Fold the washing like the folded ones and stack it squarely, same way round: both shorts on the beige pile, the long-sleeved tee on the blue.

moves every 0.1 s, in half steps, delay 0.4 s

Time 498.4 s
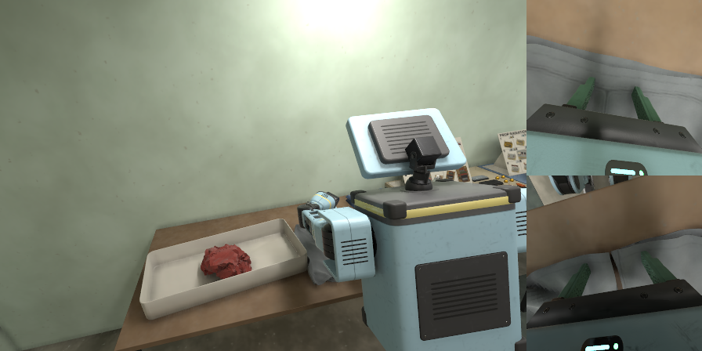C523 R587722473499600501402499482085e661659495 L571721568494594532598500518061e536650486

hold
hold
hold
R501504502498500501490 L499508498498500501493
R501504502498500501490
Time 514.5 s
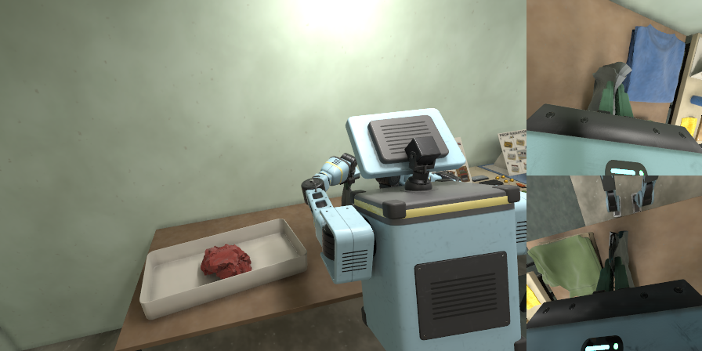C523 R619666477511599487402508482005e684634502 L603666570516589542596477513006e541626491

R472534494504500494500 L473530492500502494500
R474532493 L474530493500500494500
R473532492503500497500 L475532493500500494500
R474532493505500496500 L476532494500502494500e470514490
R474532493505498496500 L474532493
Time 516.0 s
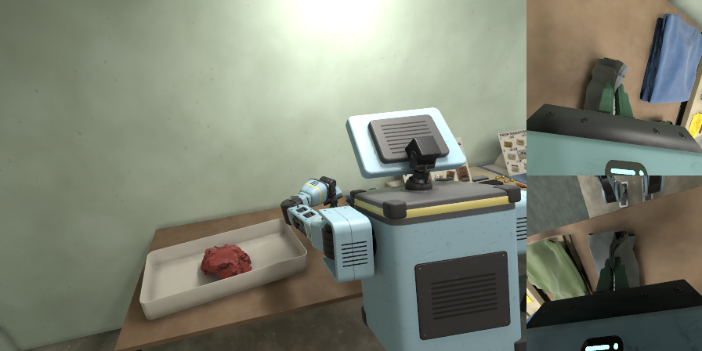C523 R600692472526597496405525482005e657645499 L583691566531586540592462510006e517643484

R468524491504500500500 L468526491503502490500
R468524491504500500500 L468524491504502490500
R470524490504498500500 L468524491504502490500
R468524491504498500500 L468524489502502488500
R468524491505500502500 L468524489502500488500
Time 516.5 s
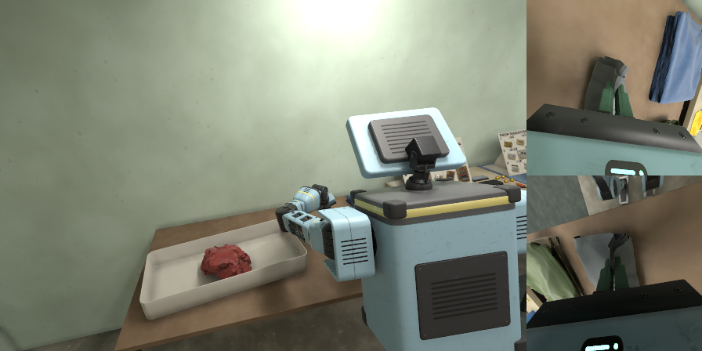C523 R592700471529596500406528482005e648648496 L575700564537584540590457509006e510648479

R468522491505500502500 L468526491503500490500
R471522492504500500500 L469524493504502490500
R469524493504498500500 L467522494504502490500
R468524491504498500500 L467524492502502488500
R468522491505500502500 L467522494502502488500
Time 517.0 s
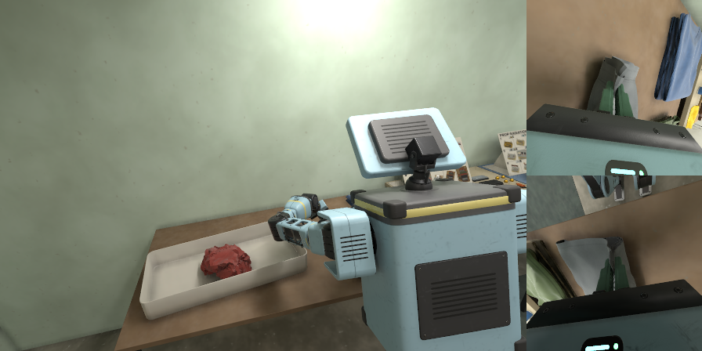C523 R583707469528596504406528483005e639651492 L566706561545579541585448506006e503654472

R473518492505500502500e475516482 L469522493504502490500
R485510495 L468522491504500490500e483514479
R496502500 L473520492503500490500
L483510496
hold
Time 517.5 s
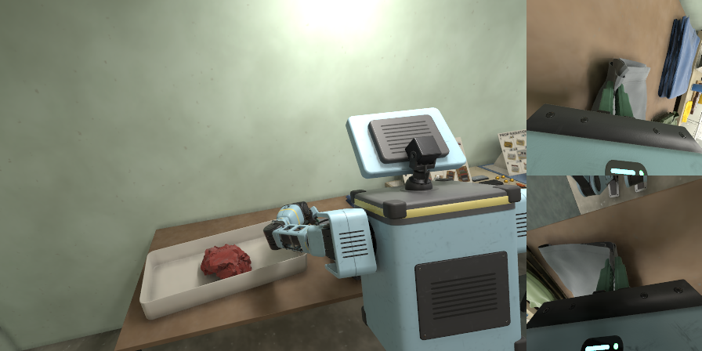C523 R575713466527596508406528483005e632653487 L558712560554573542580440503006e498659466

hold
hold
hold
hold
hold
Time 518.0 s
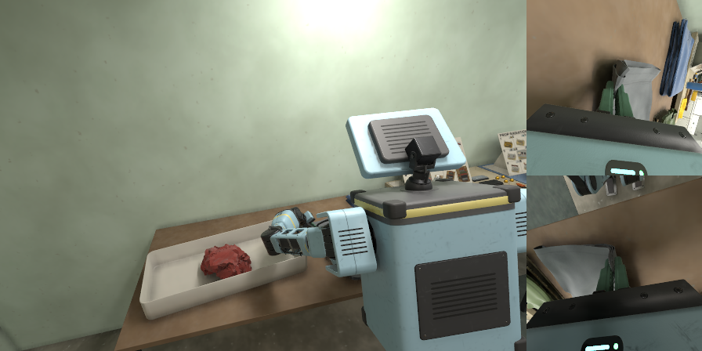C523 R574714466527596509406528483005e631654487 L553716558557569544577436502006e497661464

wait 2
R502498499 L503498501
R512490504 L515486505501502497500
R525480507497500499500e522484521 L529472508502502495500
R532476509495500498500e525468529 L536464509501502493500
R533474506495500498500e523460530 L535464507501500493500
R533474506495502498500e524458527 L535460507503500492500
R533474506495502498500 L537462507504502494500
R533474508495500498500 L537460507504502494500
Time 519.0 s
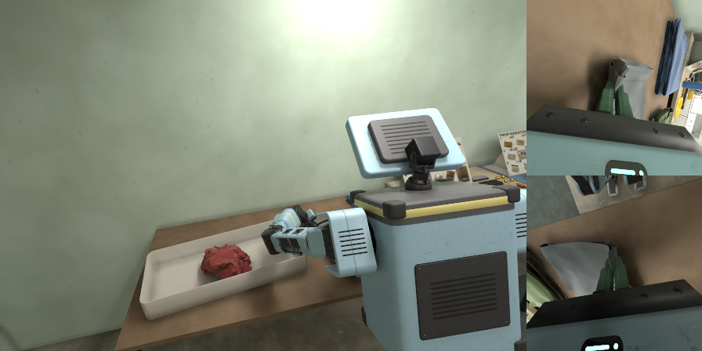C523 R578710467527596507406528483005e635650490 L558711560560567543575434501006e498660465

R531474507496500500500e529470519 L537464507503500492500
R531472507496500500500e525456520 L535464507503500492500
R532472509495502498500 L536462509503502492500
R532474509495502498500e529478514 L535464507502502495500
R530474510e528466515 L535464507502500495500
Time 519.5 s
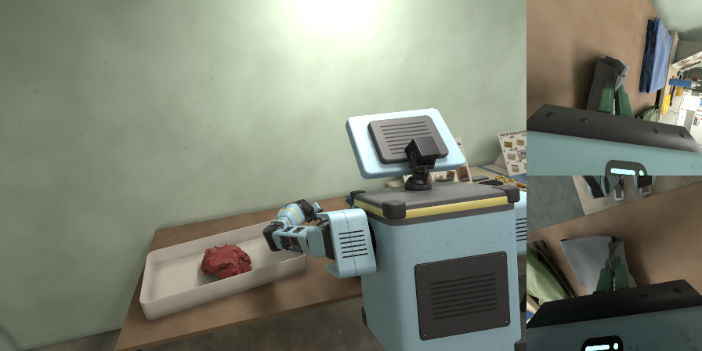C523 R587703469528596503406528482005e642642496 L568701561564563545571429498006e499659468

R529470508496500500500e528454515 L538466508503500492500
R528468506 L542470509503502492500
R528466506496500501500 L545468510503502492500
R530468505496500501500 L543470511503500492500
R531468507494502502500 L542472509503500492500
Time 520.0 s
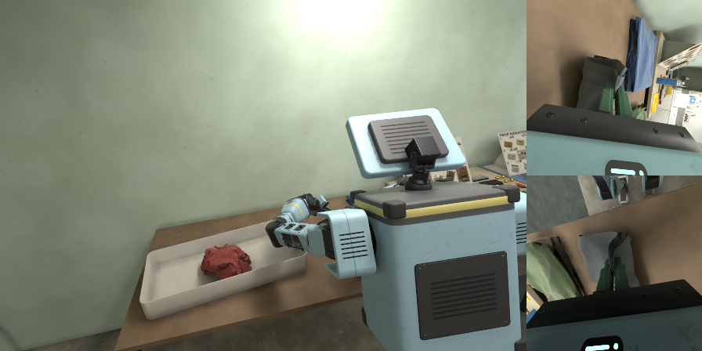C523 R595696471528596499406528482005e650632501 L577692563568558546566425496006e503657471

R529466508 L541470510503500492500
R529466508496500501500 L542470509503500492500e521490515
R526466507496500501500 L542470509503502492500
R527466508497500503500 L544470508503502492500
R529466508497500503500 L544470508503500492500
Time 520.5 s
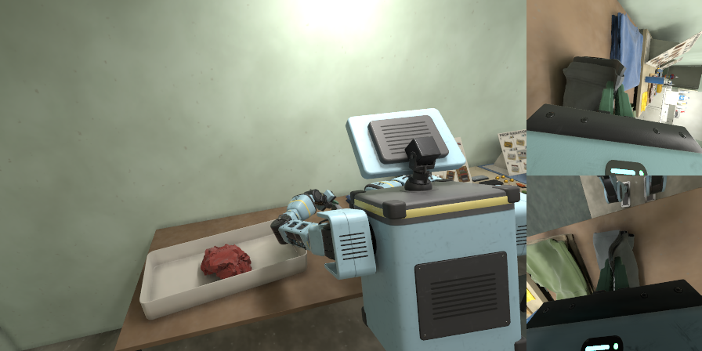C523 R603687473526596495405525482005e660627503 L589684566572552547561421493006e509656475

R529466508496500501500e540476503 L542468509503500492500
R531468507496500501500e539464500 L544470508503502492500
R529468508496502501500e540454499 L545470510503500492500
R526470507496502501500 L542468509503500492500
R516482502496500501500 L526482505
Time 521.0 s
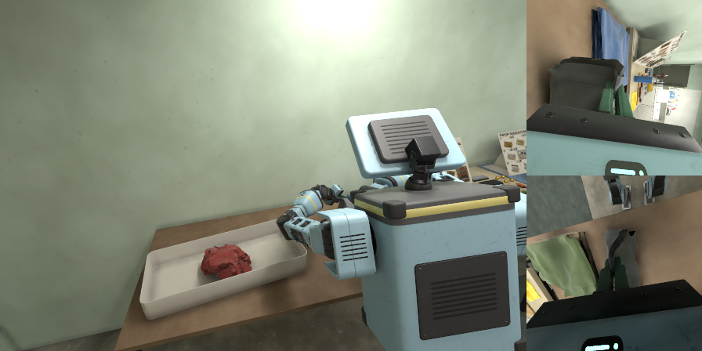C523 R610678475524597493404522481005e670622504 L601676568576545547555417491006e515654479

hold
hold
R500500500
hold
L502500499
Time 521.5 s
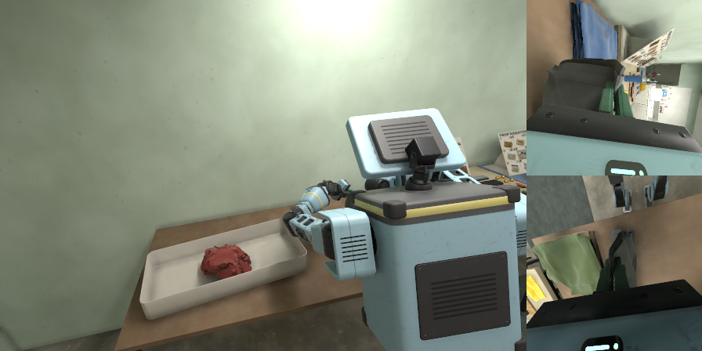C523 R616672476522597490404519481005e678616503 L609670570578541547552415489006e521653482

hold
R500498500
hold
hold
hold
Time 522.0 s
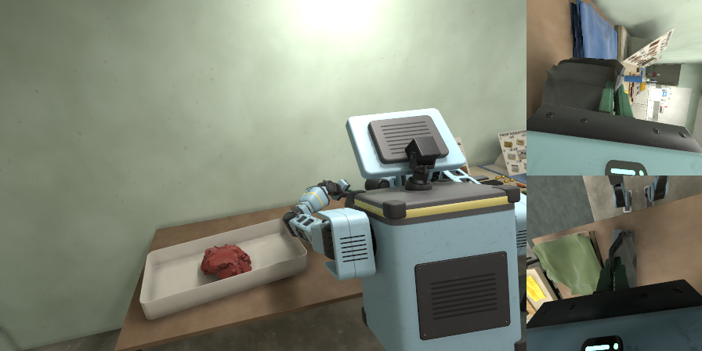C523 R616672476522597490404520481005e678616503 L609670570578541547551415489006e521653482

R500500500
hold
hold
hold
hold
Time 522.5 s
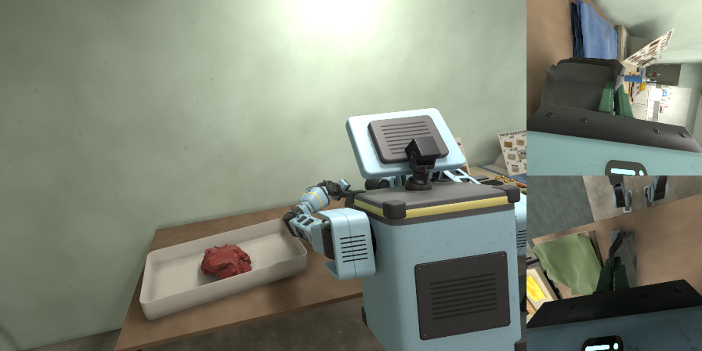C523 R616672476522597490404520481005e678616503 L609670570578541547551415489006e521653482

hold
hold
hold
hold
hold
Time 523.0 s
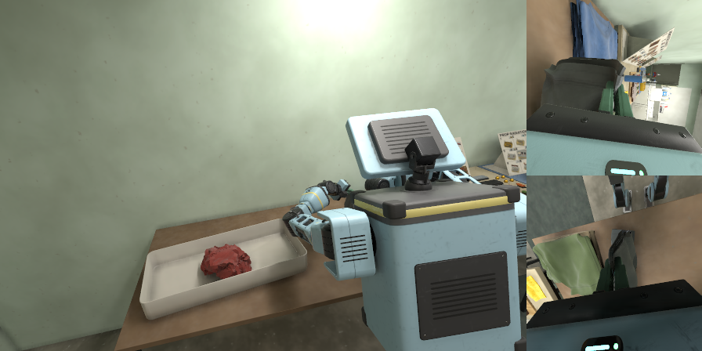C523 R616672476522597490404520481005e678616503 L609670570578541547551415489006e521653482

R497500499 L498500501
R483502496502500499500 L482500499
R469502493503500501500 L464502497
R459502490504500500500 L453502495
R458502491 L454502493
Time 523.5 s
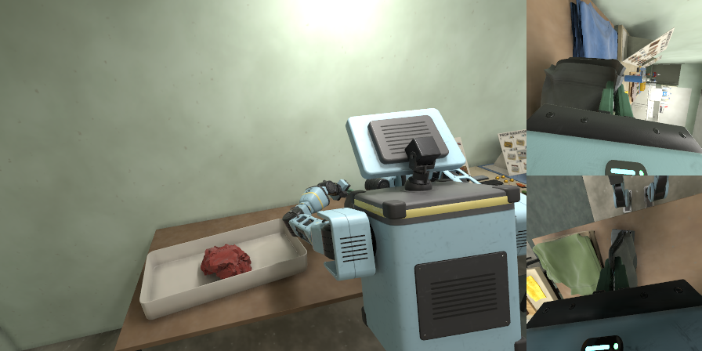C523 R616672476522597490404520481005e678616503 L609670570578541547551415489006e521653482

R460504492503500501500 L457502494
R461504494503500503500 L460502492e471500486
R461502494505498502500 L459502495
R460502492 L457502496
R465510493503500501500 L460512492
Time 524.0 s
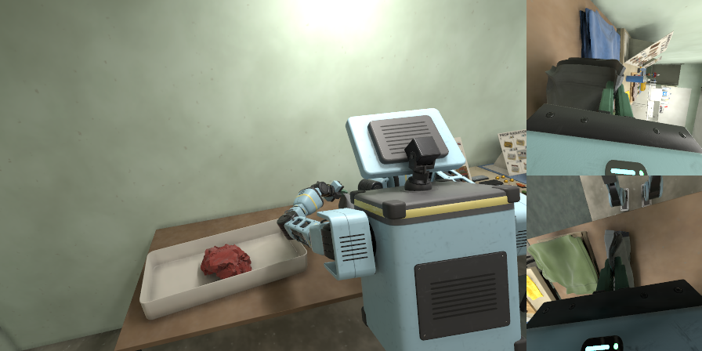C523 R606673474522597493404520481005e667616504 L598671568578541547551415489006e514655478

R469518493503500501500 L462516492500500500500
R472520494504500500500 L463520493499500503500
R474518493e472500494 L463518493499500503500
R474518493503500503500 L462518492497500503500
R474518493503500503500 L462520492
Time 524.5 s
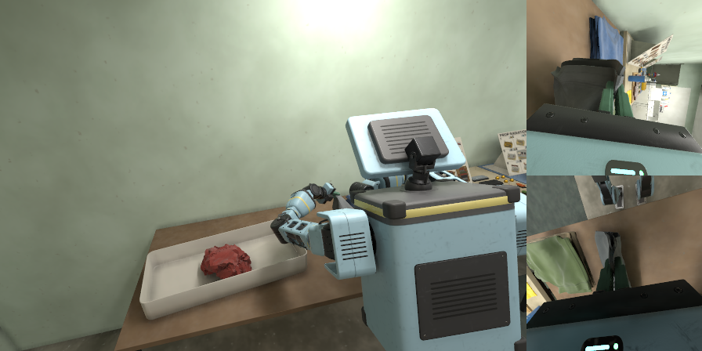C523 R596675473521598496404519481005e657617503 L587674567578541547552415489006e507656474

R474520493503500501500 L464520491499500503500
R470520495503500501500 L464522491499500503500e478500487
R469526493505498502500 L464524491498500505500
R471532492505498502500 L462530492499498509500
R471534492506500504500 L462532492499498509500
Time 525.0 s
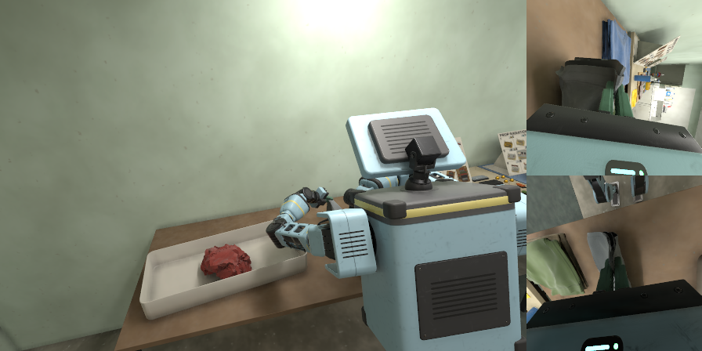C523 R589680471520598499404519482005e649618501 L577679565577544547554416491006e502658470

R469534493504500505500 L461534490497498510500
R468534491504500505500 L462534492497498510500
R470532490503500503500 L463532493499498509500
R483520494 L477522496
R493506499503500501500 L493506499499498503500
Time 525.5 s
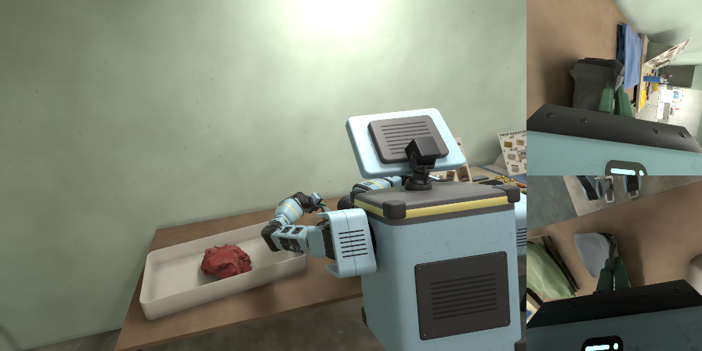C523 R581689469517598503403518482005e641623499 L567687562573550547560420493006e497658466

L500498500
L500498500
hold
hold
hold
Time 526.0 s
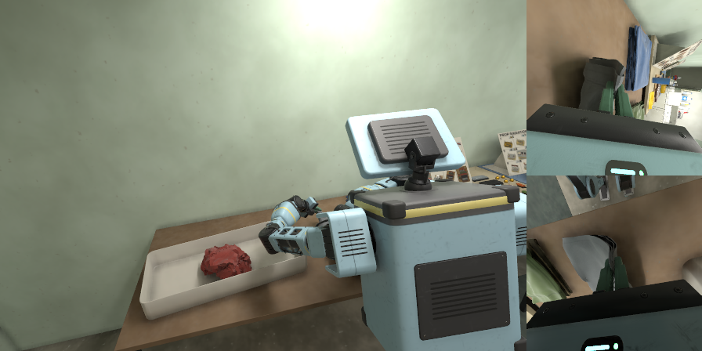C523 R577693468516599505403517482005e637625497 L562691561570554547564423494006e495658464

L500500500
hold
hold
L498500501
R495506498 L493506499499500503500
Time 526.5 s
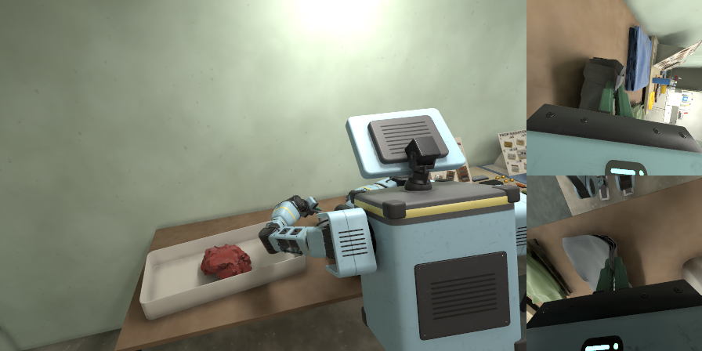C523 R577693468516599505403517482005e637625497 L562691561569554547564423494006e495658464

R486518497501500502500 L486518497497500508500
R481528497500500504500 L479528496496500510500
R481528497500500504500 L476532494494498513500
R481528495501498504500 L478532494494498513500
R481528495501498504500 L477530496494498513500
